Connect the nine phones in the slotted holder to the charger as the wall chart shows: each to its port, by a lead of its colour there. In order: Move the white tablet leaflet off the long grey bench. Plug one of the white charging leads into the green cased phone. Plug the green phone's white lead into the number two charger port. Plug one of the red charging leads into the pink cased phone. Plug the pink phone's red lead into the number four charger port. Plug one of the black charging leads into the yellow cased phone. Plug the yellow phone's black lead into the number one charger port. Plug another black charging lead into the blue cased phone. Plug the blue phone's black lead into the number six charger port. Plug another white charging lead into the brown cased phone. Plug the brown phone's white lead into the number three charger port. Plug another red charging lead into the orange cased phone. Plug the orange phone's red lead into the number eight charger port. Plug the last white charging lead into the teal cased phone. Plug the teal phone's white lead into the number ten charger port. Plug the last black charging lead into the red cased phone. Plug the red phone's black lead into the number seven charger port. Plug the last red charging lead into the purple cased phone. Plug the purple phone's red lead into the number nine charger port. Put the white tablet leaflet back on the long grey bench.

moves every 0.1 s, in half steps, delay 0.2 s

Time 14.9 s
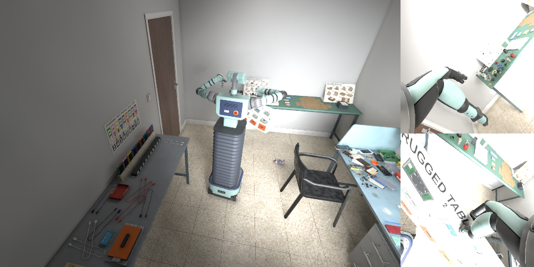C533 R676757797482594470567534566000t513533604i517543605m504542605e712697735 L572710859512594532467534412080t513510603i518411604m503411605e497718818

R504506501500496500500
R510516503500490500500
R515528507500484500500
R520538511500478500500
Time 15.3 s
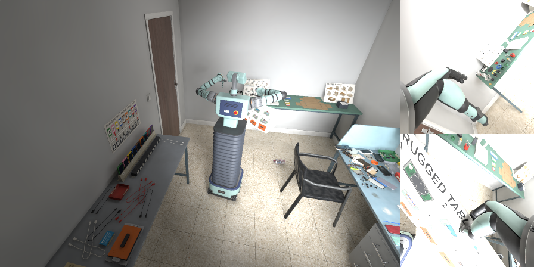C533 R677759798483594470565534568000t514533604i517543605m504542605e713699735 L572711859512594532467534412080t513510603i518411604m503411605e497718818

R523546513500476500500
R524550514500474500500
R524552511501474498500
R523552510503474500500
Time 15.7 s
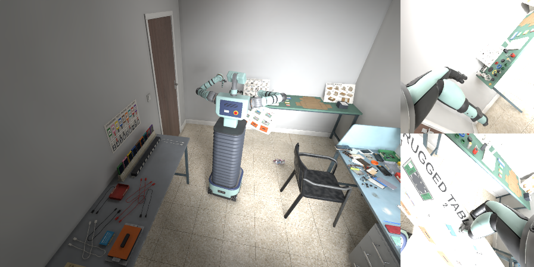C533 R681767800487593467555535576000t513533604i517543605m504542605e713704734 L572710859512594532467534412080t513510603i518411604m503411605e497718818

R518556509502474501500
R517566508500478500500
R513586506501488498500
R509604505
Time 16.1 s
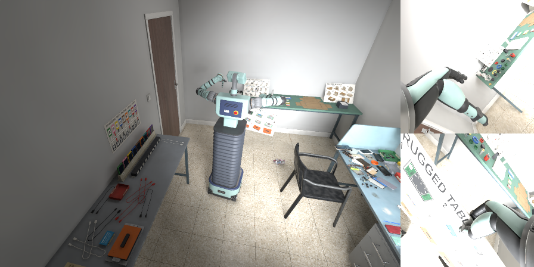C533 R686780803494593465539535585000t514533604i517543605m504542605e713713734 L572710859512594532467534412080t513510603i518411604m503411605e497718818

R504612501
R498614499
R497608498
R498596496
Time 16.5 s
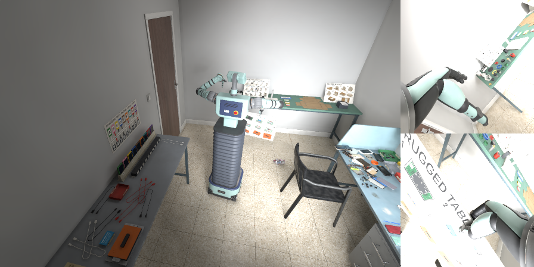C533 R689806805496593464534535587000t514534604i517543605m504542605e708730736 L572710859512594532467534412080t513510603i518411604m503411605e497718818

R498574496
R497548498
R498520499
R498502499
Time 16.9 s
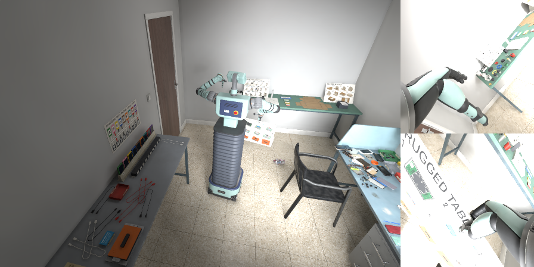C533 R689826805496593464534535587000t514534604i517543605m504542605e703741738 L572710859512594532467534412080t513510603i518411604m503411605e497718818

hold
hold
R498498499
R498502499e499508502 L500504497e496500499
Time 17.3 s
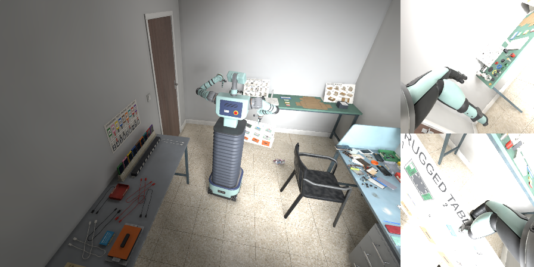C533 R689828805496594465534534587000t514534604i517543605m504542605e702741738 L572710859512594532467534412080t513510603i518411604m503411605e497718818

R500508497e500518500 L498512499e490500500
R500516497e501528498 L498518499e490504500
R498524499e503536500 L498524499e492512501
R498530499e503542500 L500532497e493520502
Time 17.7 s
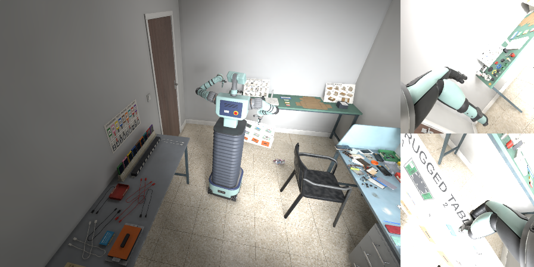C533 R689830804496594465534534588000t514534604i517543605m504542605e702745737 L572713859512594532467534412080t513510603i518411604m503411605e495718817

R498536499e503546500 L500538497e493526502
R500540497e502550501 L498540499e493528502
R500546497e500554500 L497548498e490532503
R500542500t502530483m500488492e502552501 L498544496e493532502
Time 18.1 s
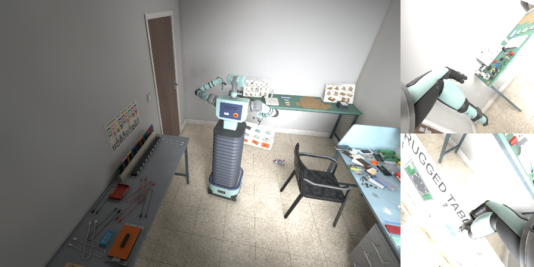C533 R689839804496594465534534587000t514534604i517543605m504542605e703755737 L572721859512594532467534412080t513510603i518411604m503411605e493723818

R498536499499500502500e503546502 L500536497e498530506
R500534497e506542502 L498534499e498530506
R500534497e506544502 L498536499499500502500e498532506
R498536499e506544502 L500538497e499532507
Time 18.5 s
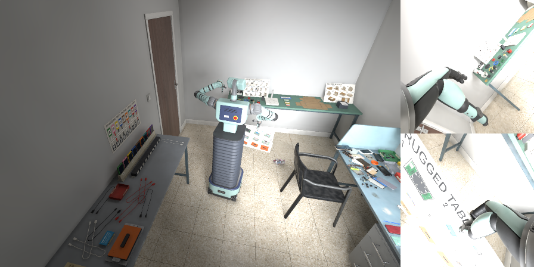C533 R689849804495593464534535587000t514534604i517543605m504542605e704766737 L572732859512594532467534412080t513510603i518411604m503411605e491730818

R498534499e508544503 L500536497e497530508
R498534499e508546503 L498536499e497534508
R500538497e506548502 L498540499e497536508
R500538497e508546503 L500538497498500499500e497534508
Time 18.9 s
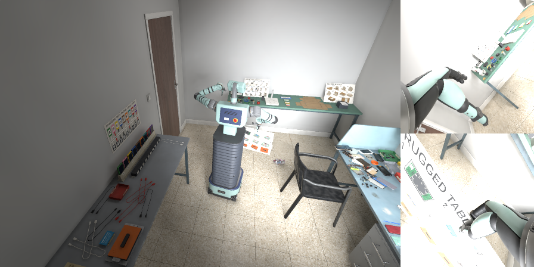C533 R689858804495593464534535587000t514534604i517543605m504542605e705776737 L572741859511594531466533412080t513510603i518411604m503411605e490737820

R498538499e506546505 L500538497e497534508
R498536499e506546505 L498538499e497534508
R498534499e508544503 L498536499e498532509
R501534498e509544505 L500536497e498532509
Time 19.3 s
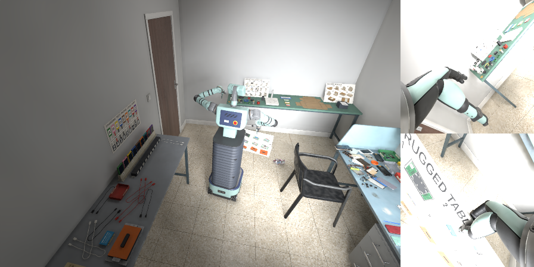C533 R689867804495593464534535587000t514534604i517543605m504542605e707784737 L572749859512594531467533412080t513510603i518411604m503411605e489742821

R500534497e509546505 L500536497e500534510
R498538499e508548506 L498538499e498536509
R500538500497500500500e508548506 L498540499e498536509
R498534499e511546506 L500536497e500534510
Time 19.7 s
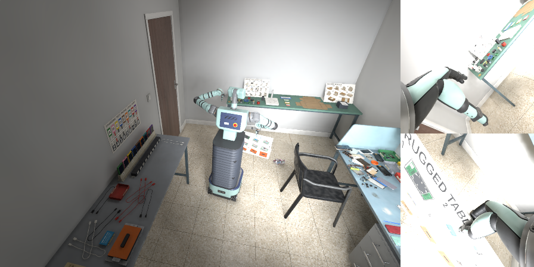C533 R689877804495593464534535587000t514534604i517543605m504542605e709796737 L572759860512594531467533412080t513510603i518411604m503411605e488751822

R500538497500500500500e510548503 L498538499e500534510
R498538499e510548503 L500538497e500536510
R498538499e511548506 L500538497e500536510
R498538499e511550506 L498540499e500536510
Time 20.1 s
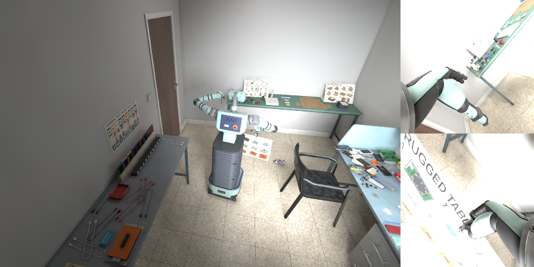C533 R689886804495593464534536587000t514534604i517543605m504542605e712807737 L572769860512594531467533412080t513510603i518411604m503411605e488758824

R500538500e511550506 L498540499e500538510
R501538498e511550506 L498538499e501536508
R500536497e511550506 L498538496e501536508
R500534497e511548506 L498536496e501538508
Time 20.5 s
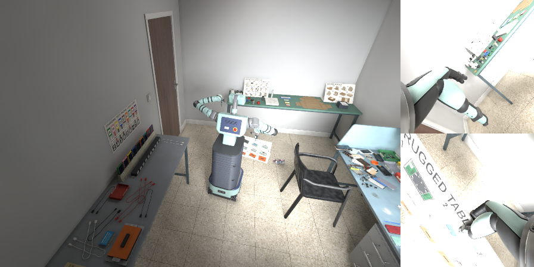C533 R689895804495593464534536587000t514534604i517543605m504542605e715818738 L572778860512594531467533412080t513510603i518411604m503411605e487766825

R498534499e512546507 L498534499e503538510
R498534499e512548507 L498536499e503538510
R500536500e511552506 L500538497e501538508
R500536500e511550506 L500536497e501538508
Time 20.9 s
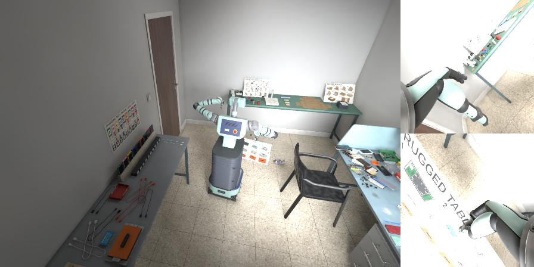C533 R689904804495593464534535587000t514534604i517543605m504542605e717828739 L572787860512594531467533412080t513510603i518411604m503411605e487773826

R498534499e512548507 L498534496e502540507
R498532499e512548507 L498534496e502542507
R500530500e512548507 L497530498e503544510
R500524500e515544507 L498524496e506544512
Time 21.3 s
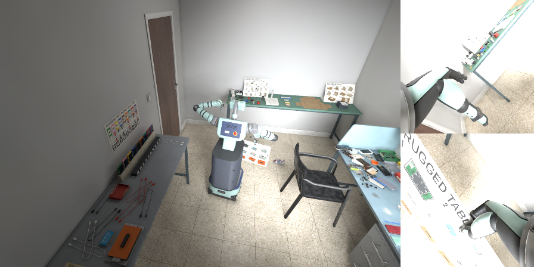C533 R688913804495593464534536587000t514534604i517543605m504542605e720839739 L572796859512594531467533412080t513510603i518411604m503411605e486781827

R500518500501500498500e513536506 L498520496e506542515
R500510500e508526503 L498512496503500500500e504530511
R500502500e502518501 L497502495e503514505
R498498499500500500500 L498498493
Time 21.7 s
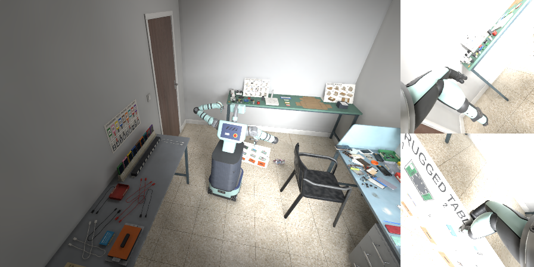C533 R689918805496593465534535587000t514534604i517543605m504542605e723846740 L572801859512594531467533412080t513510603i518411604m503411605e487789828

hold
hold
hold
hold
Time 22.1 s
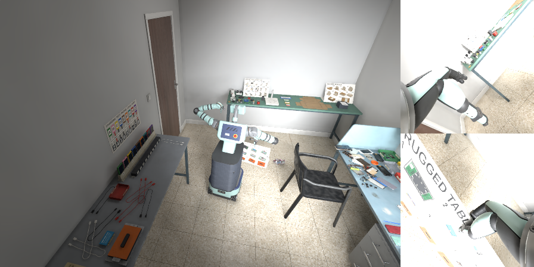C533 R689918805496594465534534588000t514534604i517543605m504542605e723847740 L572801859512594532467534412080t513510603i518411604m503411605e487789828

R500518497
R500544497
R498570499
R498592499 L498498499
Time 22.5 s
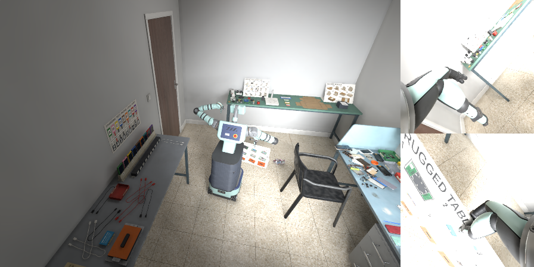C533 R689920805496593465534535587000t514534604i517543605m504542605e723848740 L572801859512594532467534412080t513510603i518411604m503411605e487789828

R498608499
R498610499
R500598497
R500584497503498500500e465538515
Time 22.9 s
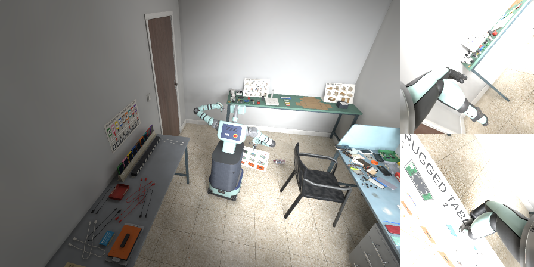C533 R689944805496593464534535587000t514534604i517543605m504542605e713863741 L572801859512594532467534412080t513510603i518411604m503411605e487789828

R498562499e472528516
R498546499t501530483m500488493e476524514
R502538504e479520517
R504534511e479518524
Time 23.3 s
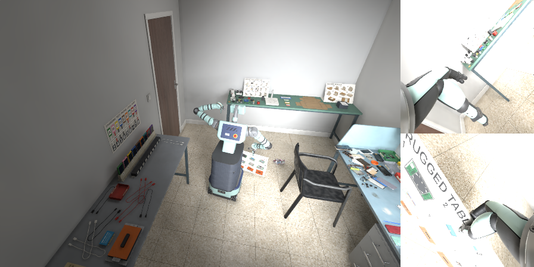C533 R689961804496593465533535588000t514534604i517543605m504542605e707870743 L572801859512594532467534412080t513510603i518411604m503411605e487789828

R506526518e480514528
R510518523e484512530
R508518522e482512532
R507520523e481510533
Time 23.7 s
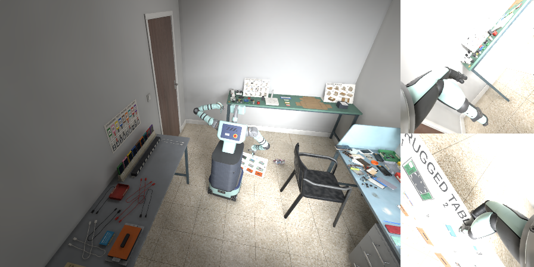C533 R690968808496594465533534588000t513534604i517543605m504542605e703872749 L572801859512594532467534412080t513510603i518411604m503411605e487789828

R507518523e481510533
R510510523e484508530
R506502515e489504520
Re491504511
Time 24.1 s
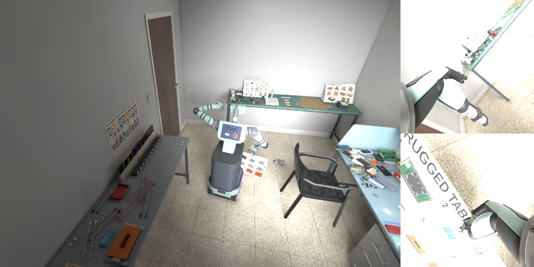C533 R692972813496593465533535588000t512534604i517543605m504542605e701874754 L572801859512594532467534412080t513510603i518411604m503411605e487789828

R500506500
hold
R500498500500500500500
hold
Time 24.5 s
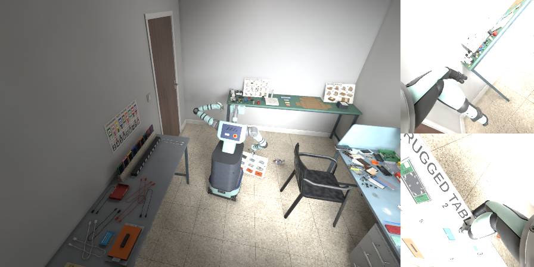C533 R693972815496594465533534588000t512533604i517542605m504542605e700873756 L572801859512594532467534412080t513510603i518411604m503411605e487789828

hold
hold
hold
R500496500
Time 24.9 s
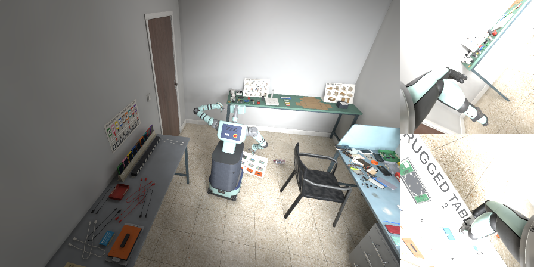C533 R693972815496593465533535588000t512533604i517543605m504542605e701873756 L572801859512594532467534412080t513510603i518411604m503411605e487789828

hold
hold
hold
hold
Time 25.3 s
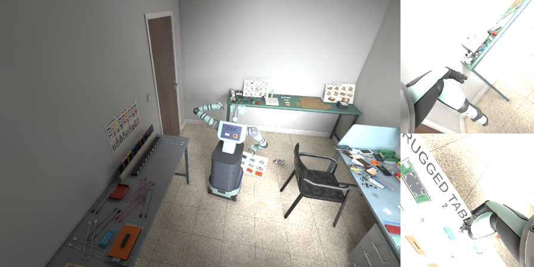C533 R693972815496593465533535588000t512534604i517543605m504542605e701873756 L572801859512594532467534412080t513510603i518411604m503411605e487789828

Rt501518492i500490495m500493496
Rt500502500i500499500m500499500
Rt500499500i499501500m500501500
Rt500499500i499501500m500501500
R500498497t500498499i499501499m500502499
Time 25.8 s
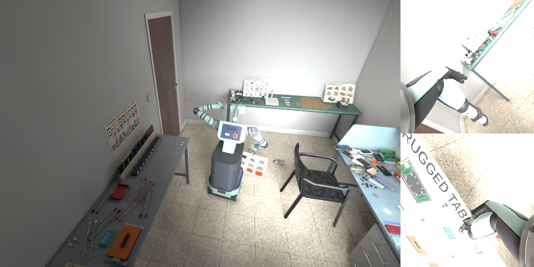C533 R693971815496594465533534588000t513532604i518545606m503544606e701873755 L572801859512594532467534412080t513510603i518411604m503411605e487789828

Rt500498499i500502499m500502499
Rt500492500i500508499m500510499
Rt500487501i500515500m500512500
Rt500484501i500521499m501517500
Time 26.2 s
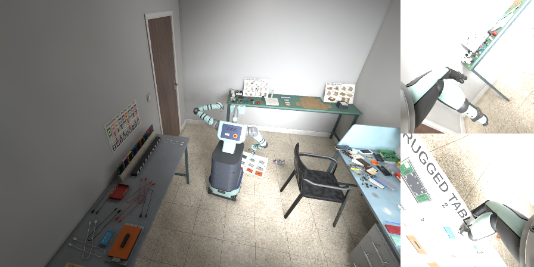C533 R693972815496593465533535588004t513530603i517548605m503547605e701873755 L572801859512594532467534412080t513510603i518411604m503411605e487789828

Rt500482500i500518500m500518500
Rt500489500i501510500
Rt500494500m500506500
Ri500500501
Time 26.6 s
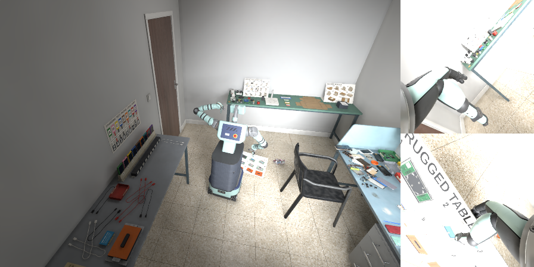C533 R693972815496593465533535588044t513512604i517569605m503567605e701873755 L572801859512594532467534412080t513510603i518411604m503411605e487789828

hold
hold
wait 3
R499490502
R499476507
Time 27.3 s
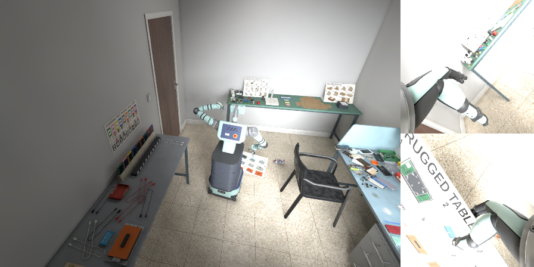C533 R693972815496593465533535588050t512508604i517570606m503570605e701873755 L572801859512594532467534412080t513510603i518411604m503411605e487789828

R500454516
R503424522
R500400513
R495388491
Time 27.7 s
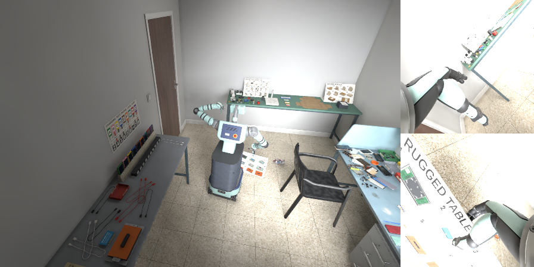C533 R693964818496594465534534588049t512508604i517570606m504570605e705870754 L572801859512594532467534412080t513510603i518411604m503411605e487789828

R490386471e552448467
R486388456e551442464
R487392452
R486398453
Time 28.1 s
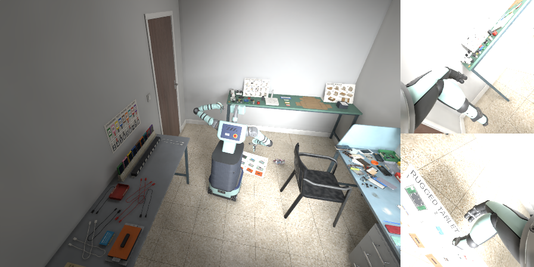C533 R692940815496594466534533588049t512508605i517570606m504570605e716858746 L572801859512594532467534412080t513510603i518411604m503411605e487789828

R488412460
R492438471
R497462482
R499482492
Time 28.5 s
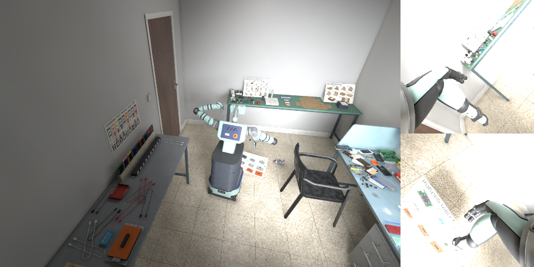C533 R689920806497594466533533588049t512508605i517570606m504570605e723847740 L572801859512594532467534412080t513510603i518411604m503411605e487789828

hold
hold
hold
hold
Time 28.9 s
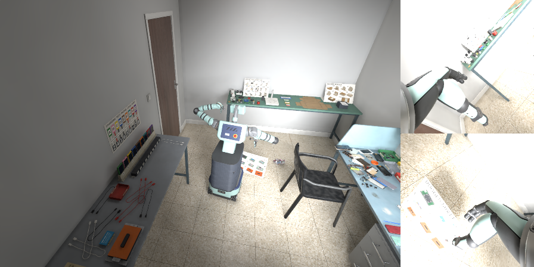C533 R689917804496594465533534588049t512508605i517570606m504570605e724846740 L572801859512594532467534412080t513510603i518411604m503411605e487789828

R498494499 L500494497
R500486500503500500500e496494499 L498486496e502492501
R502476501e492484497 L498476496501500498500e498480496
R501466498e488478493 L498466493e499470494
R500462497e485472493 L498460493e499462494
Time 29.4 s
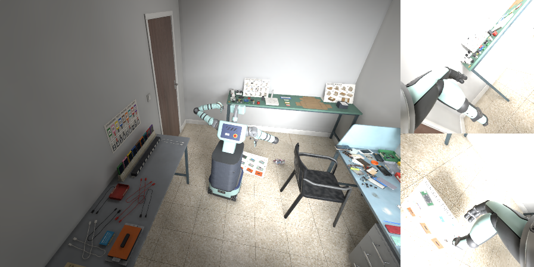C533 R689914805496594466534533588049t512508605i517570606m504570605e723843739 L572799859512594532467535412080t513510603i518411604m503411605e487787827

R498454499e484464495 L498454496e501458498
R500448500501500498500e485458493 L500448497502500501500e503456500
R498448499e485460493 L500448497e503456500
R498454499e484462495 L500454497e501458496
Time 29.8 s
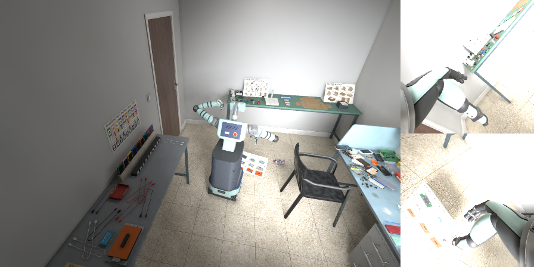C533 R689904805497594466534533588049t512508605i517570606m504570605e721835737 L572788858512594533467535413080t513510603i518411604m503411605e486777825

R500456500e484462495 L498456499501500498500e499458494
R500456500e484460495 L498456499e499458494
R498456499e484460495 L500456497e501458496
R498460499e484460495 L500460497e501458496
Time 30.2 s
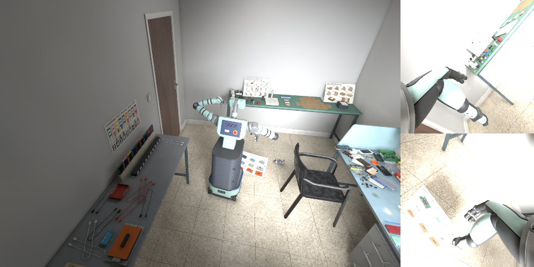C533 R689894805497594466534533588049t512508605i517570606m504570605e717826735 L572779858513593533467536413080t513510603i518411604m503411605e486766823

R498460499e484460495 L501460498e501458496
R500456497e485458496 L500456500e502458497
R500456497e485460496 L498456499e502460497
R500456497e485460496 L500456497e502462497
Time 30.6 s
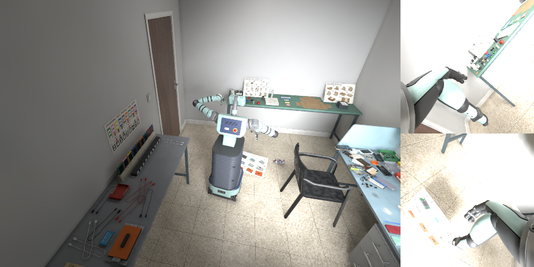C533 R689885805497594466534533588049t512508605i517570606m504570605e714816734 L572769858513593533467536413080t513510603i518411604m503411605e486756821

R498458499e484462498 L500458497e502462497
R500462500e484462498 L498462499500500500500e502462494
R500460500e486460499 L498460499e502462494
R500456497e487460497 L500456500e504462495
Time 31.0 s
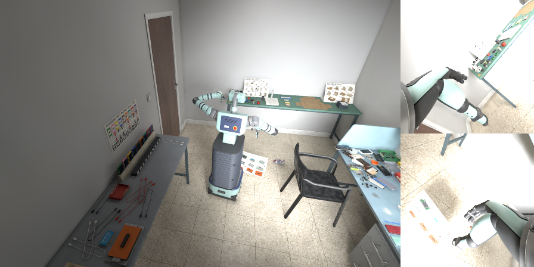C533 R689877805497594466534533588049t512508605i517570606m504570605e711807733 L572761858513593533467536413080t513510603i518411604m503411605e486747820

R498460499e487462497 L501460498e504464495
R498460499e486464499 L500462497500500500500e504464495
R500458497e487462497 L498460499e504464495
R500460497e486462499 L500460500e504464495
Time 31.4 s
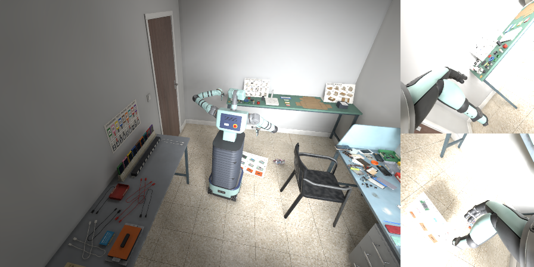C533 R689868805497594466534533588049t512508605i517570606m504570605e708798732 L572752858513594533467535413080t513510603i518411604m503411605e486738818

R500460497e486462499 L501460498e504462495
R498460499e486462499 L498458499500500500500e504462495
R498460499499500502500e487462500 L498460499e504464495
R500460497e487464500 L500462500e505464497
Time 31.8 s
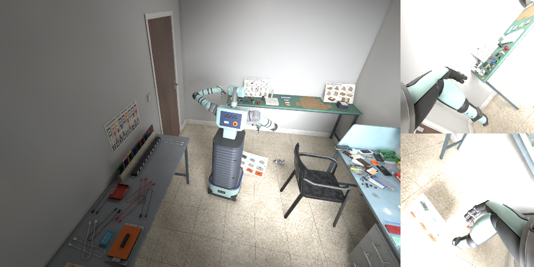C533 R689859805497594466534533588049t512508605i517570606m504570605e705789731 L572744858513594533467535413080t513510603i518411604m503411605e486730816

R500462497e486466499 L501462498500500500500e504466498
R500466497e486466499 L501464498e502466497
R500472497e483468499 L500472500e501468496
R498480499e484480500 L498480499500500500500e501478498
